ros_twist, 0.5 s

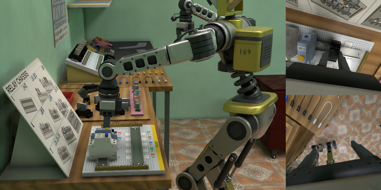R 385 -242 204, 0 0 -100, 0 -100 0, 110. L 184 647 48, 7 5 -100, 62 -79 0, 28. Base. Camera -592 1539 515, 55 -79 -28, -82 -57 -1

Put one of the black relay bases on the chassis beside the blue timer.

right_twist: {linear: {x: 0.000, y: 0.000, z: 0.000}, angular: {x: 0.00, y: 0.00, z: 0.00}}
right_gripper: {position: 0.110}
left_twist: {linear: {x: 0.004, y: 0.004, z: -0.018}, angular: {x: -0.11, y: 0.13, z: 0.00}}
left_gripper: {position: 0.000}
cmd_vel: {linear: {x: 0.000, y: 0.000}, angular: {z: 0.000}}
